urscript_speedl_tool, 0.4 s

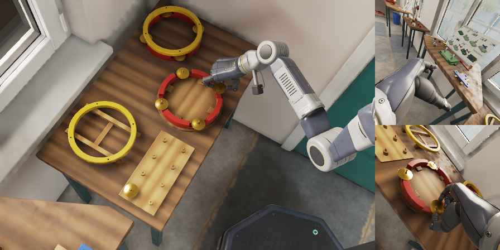R 175 1073 622, -2 100 1, -99 -2 12, 22, tips 17 21 106, 17 72 108, 6 45 64, -10 42 58, -22 41 52. L 31 808 -39, -65 50 57, 68 5 74, 96, tips 15 12 123, 21 -106 124, 4 -106 125, -13 -107 122, -28 -104 102. Base. Camera 1122, 6 91 42, 100 -7 0

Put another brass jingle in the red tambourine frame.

speedl(in_tool([0.001, -0.001, 0.022, 0.00, 0.00, 0.00]), a=5) # right
rq_move(237) # right
set_thumb([0.000, 0.000, 0.000]) # right
set_index([0.000, 0.000, 0.000]) # right
set_middle([0.000, 0.000, 0.000]) # right
set_ring([0.000, 0.000, 0.000]) # right
set_little([0.000, 0.000, 0.000]) # right
speedl(in_tool([0.000, 0.000, 0.000, 0.00, 0.00, 0.00]), a=5) # left
rq_move(0) # left
set_thumb([0.000, 0.000, 0.000]) # left
set_index([0.000, 0.000, 0.000]) # left
set_middle([0.000, 0.000, 0.000]) # left
set_ring([0.000, 0.000, 0.000]) # left
set_little([0.000, 0.000, 0.000]) # left
set_base([0.000, 0.000, 0.000])
